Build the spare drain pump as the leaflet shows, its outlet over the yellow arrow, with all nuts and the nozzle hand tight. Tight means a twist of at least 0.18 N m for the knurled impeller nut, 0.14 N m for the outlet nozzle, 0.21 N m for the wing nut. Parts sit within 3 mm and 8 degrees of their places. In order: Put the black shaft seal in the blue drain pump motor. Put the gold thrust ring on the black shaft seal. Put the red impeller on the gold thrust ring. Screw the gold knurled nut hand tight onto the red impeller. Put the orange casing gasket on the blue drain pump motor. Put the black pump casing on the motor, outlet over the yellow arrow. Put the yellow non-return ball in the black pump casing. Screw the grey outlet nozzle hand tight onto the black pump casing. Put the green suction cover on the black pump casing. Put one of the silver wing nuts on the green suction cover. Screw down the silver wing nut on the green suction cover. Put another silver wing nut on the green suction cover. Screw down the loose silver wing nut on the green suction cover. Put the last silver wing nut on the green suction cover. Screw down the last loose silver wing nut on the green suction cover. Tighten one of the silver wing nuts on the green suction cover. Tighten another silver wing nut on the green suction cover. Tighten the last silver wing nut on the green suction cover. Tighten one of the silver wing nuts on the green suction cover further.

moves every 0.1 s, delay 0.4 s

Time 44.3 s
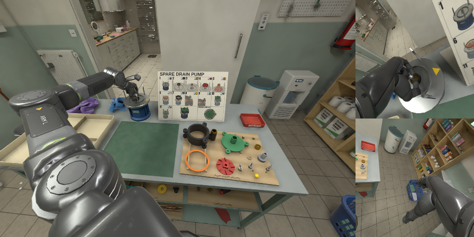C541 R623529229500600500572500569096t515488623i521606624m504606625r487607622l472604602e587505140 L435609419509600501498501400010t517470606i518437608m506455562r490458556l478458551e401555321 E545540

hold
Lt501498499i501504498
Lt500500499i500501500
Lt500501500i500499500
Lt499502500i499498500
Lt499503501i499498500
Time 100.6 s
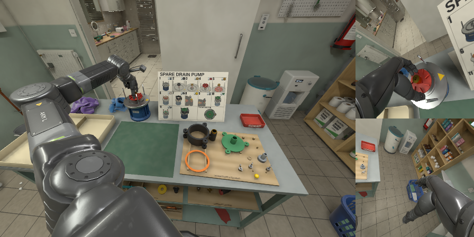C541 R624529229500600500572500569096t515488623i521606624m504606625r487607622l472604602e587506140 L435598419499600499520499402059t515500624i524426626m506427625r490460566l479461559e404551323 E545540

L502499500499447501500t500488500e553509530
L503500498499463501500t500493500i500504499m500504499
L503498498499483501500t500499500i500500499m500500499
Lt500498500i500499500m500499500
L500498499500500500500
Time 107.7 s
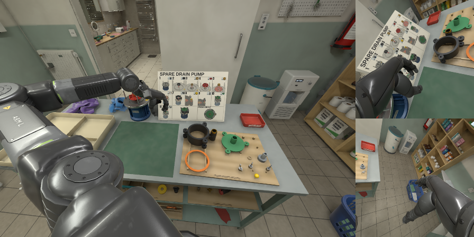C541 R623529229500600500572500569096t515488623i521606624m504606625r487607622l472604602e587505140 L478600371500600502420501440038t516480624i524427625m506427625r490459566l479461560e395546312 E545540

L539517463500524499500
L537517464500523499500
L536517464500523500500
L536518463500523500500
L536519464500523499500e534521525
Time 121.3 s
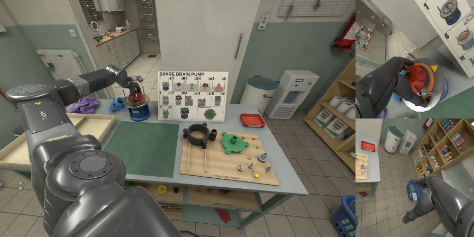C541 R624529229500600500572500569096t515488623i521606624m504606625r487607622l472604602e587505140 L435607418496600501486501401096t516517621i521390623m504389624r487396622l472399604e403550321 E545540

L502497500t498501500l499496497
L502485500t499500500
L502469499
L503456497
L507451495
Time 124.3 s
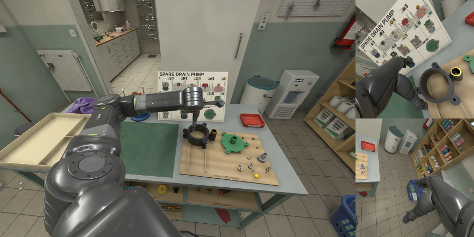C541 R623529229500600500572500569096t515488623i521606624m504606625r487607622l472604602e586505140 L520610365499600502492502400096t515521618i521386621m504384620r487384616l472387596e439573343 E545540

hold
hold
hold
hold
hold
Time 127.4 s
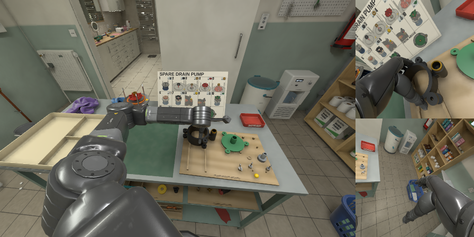C541 R623529229500600500572500569096t515488623i521606624m504606625r487607622l472604602e586505140 L526626362499600503493502400096t515522619i521392623m504394625r487398622l472406608e445580342 E545540

Li499518505m500513502r501507502
Li499519505
hold
hold
hold
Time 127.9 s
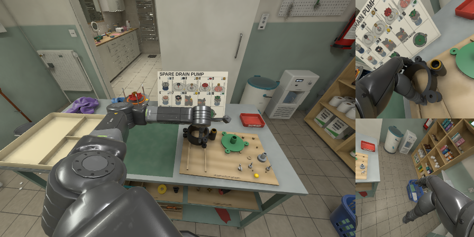C541 R623529229500600500572500569096t515488623i521606624m504606625r487607622l472604602e586505140 L526626362499600502493502400096t515513622i521389622m504390624r487394621l473401605e445580342 E545540

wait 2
L500497500
L500492500t499469505m501512502r501504501
L500484500
L500475500
L499461500
L497449501
L488447505e493476504
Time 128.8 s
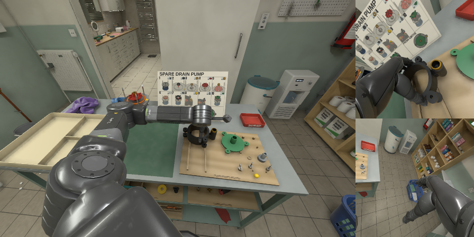C541 R623529229500600500572500569096t515488623i521606624m504606625r487607622l472604602e586505140 L526624362498600502493502400096t516515622i522391622m504391624r487395622l473401605e445579342 E545540

L478453511
L467463519t498470505i498517504
L460475524
L455482527500499500500
L454484528
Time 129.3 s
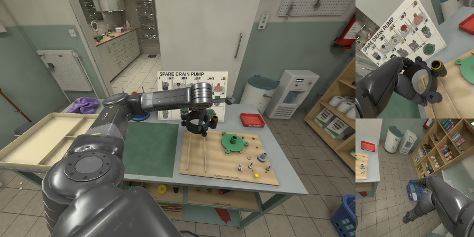C541 R623529229500600500572500569096t515488623i521606624m504606625r487607622l472604602e586505140 L522602364499600503493502400096t515515622i522391622m504391624r487395622l473401605e444572344 E545540

L455484528500499500500
L455484529
L453483529500499500500
L453482529
L455482528501499500500t500471505r502505501
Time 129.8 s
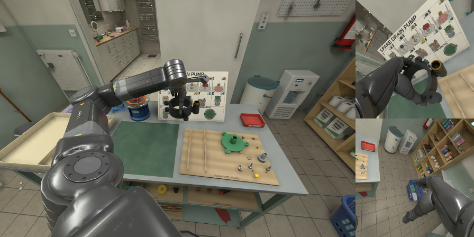C541 R623529229500600500572500569096t515488623i521606624m504606625r487607622l472604602e587505140 L501590377499600502494502400096t514515622i522391622m504391624r487395622l473400605e425562338 E545540

L456483528
L456484527500499500500
L456484526500499500500
L456483527
L455482528501499500500
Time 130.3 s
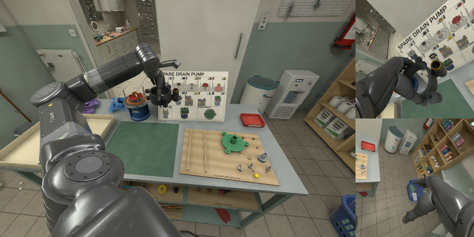C541 R623529229500600500572500569096t515488623i521606624m504606625r487607622l472604602e587505140 L476582393499600502495502400096t514515622i522391622m504391624r487395622l473400605e410554329 E545540

L455484527
L455486526
L462494522
L473503517500499500500
L486512509
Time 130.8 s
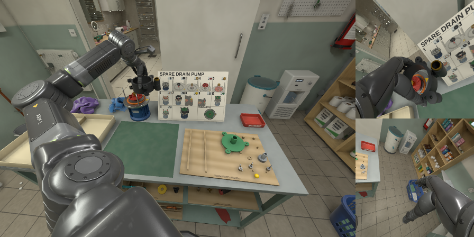C541 R623529229500600500572500569096t515488623i521606624m504606625r487607622l472604602e587505140 L451574409499600502496502400096t514515622i522391622m504392624r488395622l473400605e405550324 E545540

L496516503t501471505i497517504r501505501
L500510500
hold
hold
hold
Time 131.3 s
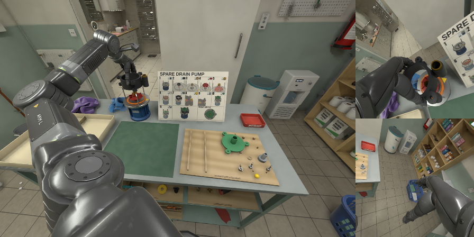C541 R624529229500600500572500569096t515488623i521606624m504606625r487607622l472604602e587505139 L436575418499600501497501400096t514515622i522391622m504392624r488395622l473400604e405551324 E545540

hold
hold
L504498499
hold
Lt499472505
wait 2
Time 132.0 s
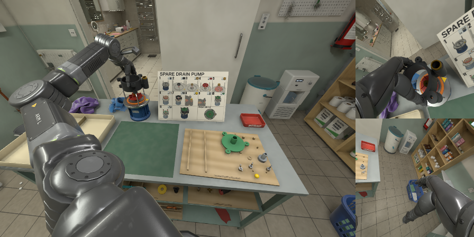C541 R624529229500600500572500569096t515488623i521606624m504606625r487607622l472604602e587505139 L436577418499600502497502400096t515515622i521391622m504392624r487395622l473399604e404550323 E545540

L501500501
L502501501500501499500
hold
hold
L501498500t498473505m501512501
hold
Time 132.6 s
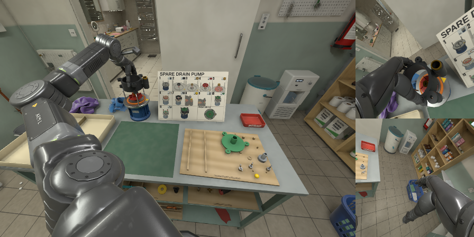C541 R624529229500600500572500569096t515488623i521606624m504606625r487607622l472604602e587505140 L436578418499600502497502400096t515515622i521391622m504392624r487395622l472399604e404550323 E545540

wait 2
L501500499
L500502499
L500503499
L501503499
L501504500
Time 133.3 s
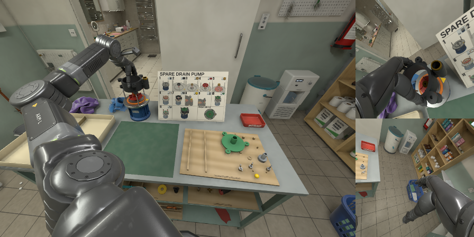C541 R624529229500600500572500569096t515488623i521606624m504606625r487607622l472604602e587505139 L436578418500600502496502400096t515516622i521392622m504392624r487396622l472399604e404550323 E545540

L501504500
L501504500
L501504500
L501503500
L501503500
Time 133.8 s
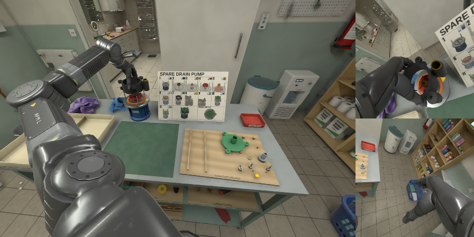C541 R624529229500600500572500569096t515488623i521606624m504606625r487607622l472604602e587505139 L436581418500600502496502400096t515516622i521392622m504392624r487396622l472399604e403550322 E545540

L501503500
L501504499
L501504499
L501503499
L502504500
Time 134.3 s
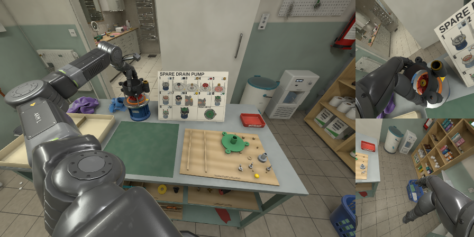C541 R624529229500600500572500569096t515488623i521606624m504606625r487607622l472604602e587505140 L436584418500600502496502400096t515516622i521392622m504392624r487396622l472399604e403549322 E545540

L502504500
L502504500t498474505m502512502
L501503499
L501503499
L501503500
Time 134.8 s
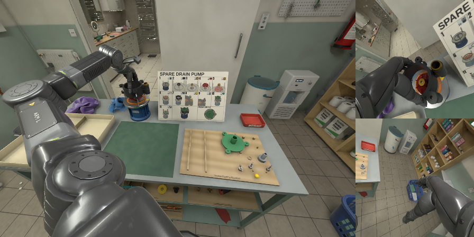C541 R624529229500600500572500569096t515488623i521606624m504606625r487607622l472604602e587505140 L436587418500600502496502400096t515516622i521392622m504392624r487396622l472399604e403549321 E545540

L501503500
L501504500
L501504499
L501503500
L501503500
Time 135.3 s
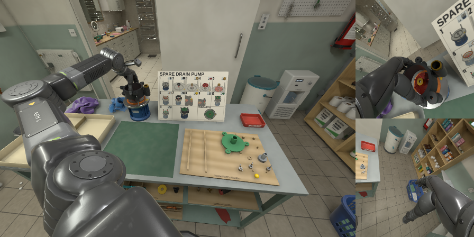C541 R624529229500600500572500569096t515488623i521606624m504606625r487607622l472604602e587505139 L436590418500600502496502400096t515516622i521392623m504393625r487396622l472399604e402549321 E545540

L501504499
L501504499
L501504500
L501504500
L501503500
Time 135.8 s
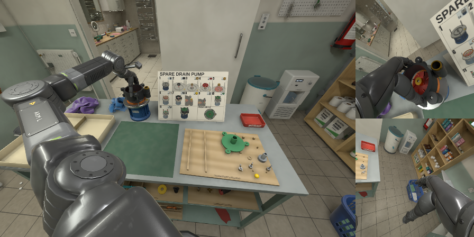C541 R624529229500600500572500569096t515488623i521606624m504606625r487607622l472604602e587505140 L436593418500600502496502400096t515516622i521392623m504393625r487396622l472399604e402549321 E545540

L501503500
L501504500
L501505500
L500504499
hold
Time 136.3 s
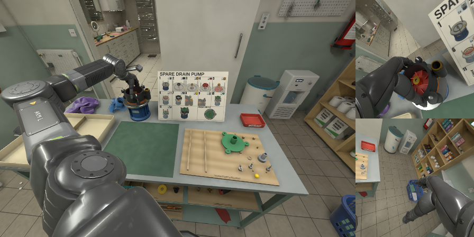C541 R624529229500600500572500569096t515488623i521606624m504606625r487607622l472604602e587505140 L436596418500600502496502400096t515516622i521392623m504393625r487396622l472399604e402549321 E545540

hold
L501499500
hold
hold
hold
hold
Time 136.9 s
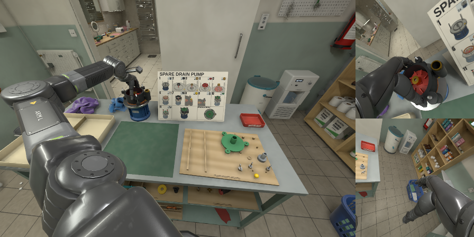C541 R623529229500600500572500569096t515488623i521606624m504606625r487607622l472604602e587505140 L435597419500600502496502400096t515516621i521392623m504393625r487396622l472399604e402548321 E545540

hold
L501500500t499485504i499510503m500507501r501502500l500499500
Lt500497501i500502501m500501500r500501500
Lt500501500i500499500m500499500r500499500
Lt500501499i500499499m500498499r500498500l500499499
Lt500502499i499499499m500498499r500497499l500498499
Lt499503498i499498498m500497498r500497499
Lt500506496i499492494m500492495r500490494l500492494
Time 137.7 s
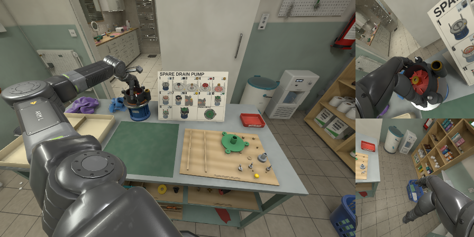C541 R623529229500600500572500569096t515488623i521606624m504606625r487607622l472604602e587505140 L435597419500600502496502400096t515517621i521392623m504392625r487396622l472398604e402549321 E545540

Lt500506496i500490494m500492495r500489494l500488491
Lt500503497i500493496m500494496r500492495
Li500499500r500496497
L502493499
L502478499
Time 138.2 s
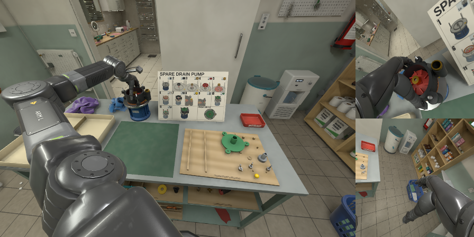C541 R623529229500600500572500569096t515488623i521606624m504606625r487607622l472604602e587505140 L435597419500600502496502400096t515522619i521388620m504388622r487391620l472395602e402549321 E545540

L506466496500501501500
L518465487500505501500
L530475478500509500500
L538491472500511500500
L542505470499512500500
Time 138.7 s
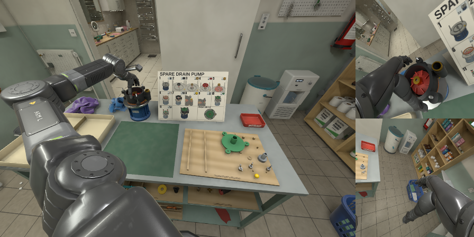C541 R623529229500600500572500569096t515488623i521606624m504606625r487607622l472604602e587505140 L436594418500600502496502400096t515524616i521382617m504382618r487382614l472384594e402548321 E545540

L542512470499513500500
L543513470499513500500
L544512469499513500500
L545511468500513500500
L546513468500513500500
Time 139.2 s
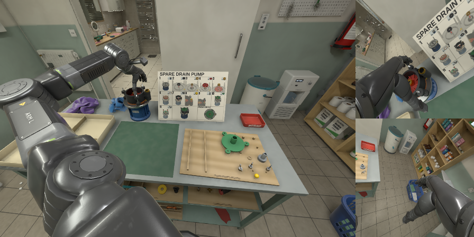C541 R623529229500600500572500569096t515488623i521606624m504606625r487607622l472604602e587505140 L453585405499600502478502402096t515524616i521383617m504382618r487382614l472384594e399546318 E545540

L543513469500513500500
L543513469499513500500
L542512470499513500500
L542513469499513500500
L541513469500512500500
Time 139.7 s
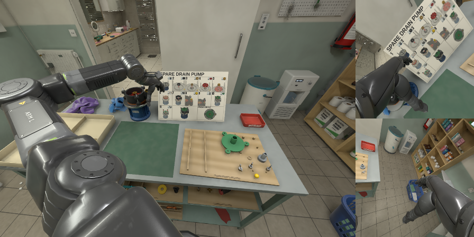C541 R623529229500600500572500569096t515488623i521606624m504606625r487607622l472604602e587505140 L473592390499600502458502409096t515524616i521383617m504382618r487382614l472384594e400546319 E545540

L542513469500512500500
L542513469500513500500
L542514469499513500500
L542513470499513500500
L542513470500513500500e531519519
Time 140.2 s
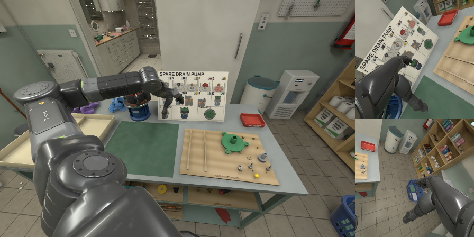C541 R623529229500600500572500569096t515488623i521606624m504606625r487607622l472604602e587505140 L496599372499600502437501422096t515524616i521383617m504382618r487382614l472384594e406552325 E545540

L543513469500513500500e533520518
L544512467500513500500e537523517
L544512467500513500500e540524515
L543511469500512500500e542522513
L543512471500512500500e543521510
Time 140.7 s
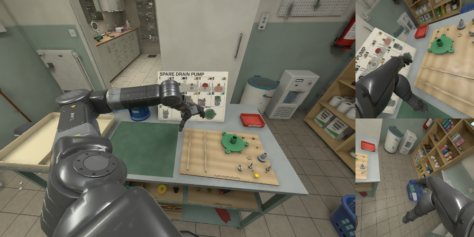C541 R623529229500600500572500569096t515488623i521606624m504606625r487607622l472604602e587505140 L518607355499600502420500439096t515524616i521383617m504382618r487382614l472384594e419563335 E545540

L542512470500513500500
L541511470500513500500
L541512469500513500500
L541511469500513500500
L541512469500512499500
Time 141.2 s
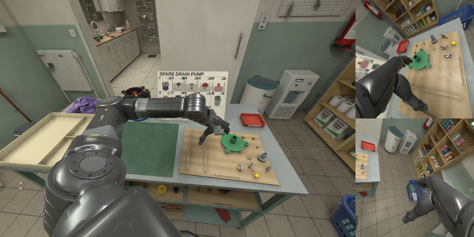C541 R623529229500600500572500569096t515488623i521606624m504606625r487607622l472604602e586505140 L541613338499600502408500460096t515524616i521383617m504382618r487382614l472384594e441575343 E545540

L541512470500512499500
L540512470500513500500e543508493
L535510474500511500500e538504492
L527508479500509499500
L517505486500506499500
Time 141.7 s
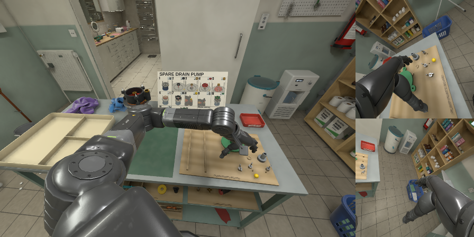C541 R623529229500600500572500569096t515488623i521606624m504606625r487607622l472604602e586505140 L563620321499600502402500483096t515524616i521383617m504382618r487382614l472384594e465584343 E545540

L507502494
hold
hold
hold
hold
